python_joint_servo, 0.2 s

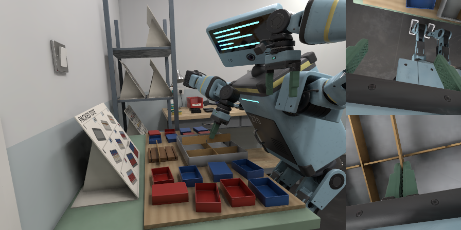R joints 137 7 -98 128 -101 87 120, 358 15 86, 42 1 -91, 3 -100 1, 2. L joints 45 116 39 136 -31 102 -121, 213 297 295, 0 0 -100, 0 -100 0, 110. Torso joints 379. Base. Camera 610 909 344, -8 -98 -16, -99 9 -5
right.servo_j([2.397, 0.121, -1.707, 2.240, -1.758, 1.518, 2.100])
right.gripper.move(0.002)
left.servo_j([0.778, 2.027, 0.673, 2.380, -0.547, 1.782, -2.110])
left.gripper.move(0.110)
torso.move(0.379)
base.move(0.000, 0.000, 0.000)

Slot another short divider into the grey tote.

right.servo_j([2.394, 0.123, -1.709, 2.242, -1.764, 1.515, 2.093])
right.gripper.move(0.000)
